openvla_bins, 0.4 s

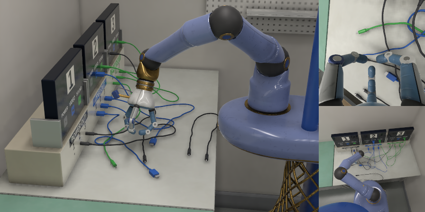R -81 92 1631, -21 98 2, 28 4 96, 23, tips 0 -20 133, 17 10 133, -17 9 132. Base. Camera 1645, 1 -91 -42

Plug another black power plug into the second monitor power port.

147 138 133 114 82 100 42 128 128 128 128 128 128 128 128 128 128 128 128
